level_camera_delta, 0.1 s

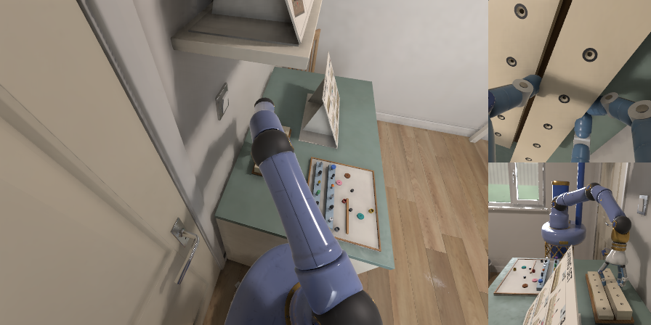R 101 729 641, 11 98 14, -92 5 38, 41, tips 0 -38 146, 8 21 141, -10 23 141. Base. Camera 781, 0 80 60, 100 0 0

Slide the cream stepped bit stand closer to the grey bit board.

R506497481499502500485t500529489i490477489m512476489 B500500500
